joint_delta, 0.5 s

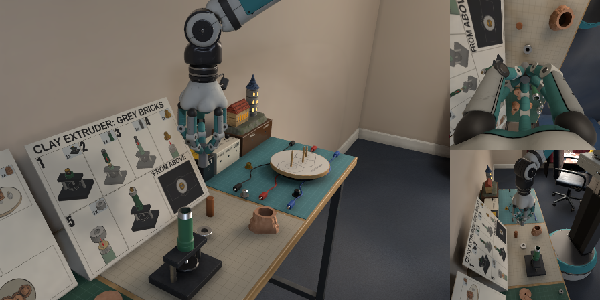R joints -23 55 68 0 57 -98, 684 260 233, 0 0 -100, -51 86 0, 16, tips 0 -15 146, 15 -5 147, 9 13 146, -10 13 146, -15 -5 147. Torso joints 855. Camera 356 998 584, 32 -85 -41, -93 -36 2

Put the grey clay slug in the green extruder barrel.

R426536420502545572485t500508496i488505493m492490493r506490494l512504493
